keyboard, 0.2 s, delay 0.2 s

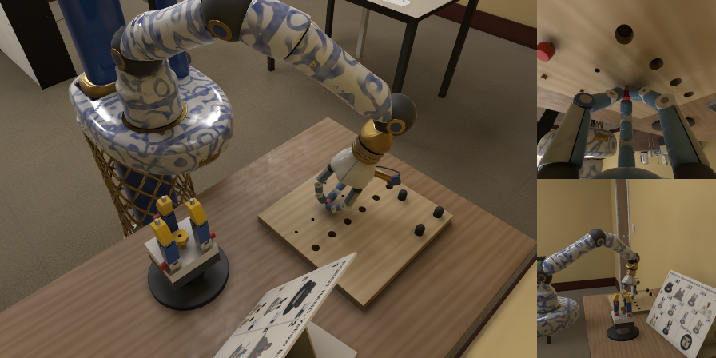R 119 659 588, -37 93 4, -57 -19 -80, 8, tips 0 -13 146, 10 7 147, -9 5 146. Base. Camera 704, -1 71 71, 100 2 0

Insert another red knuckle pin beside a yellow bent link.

> a1 r8 x8
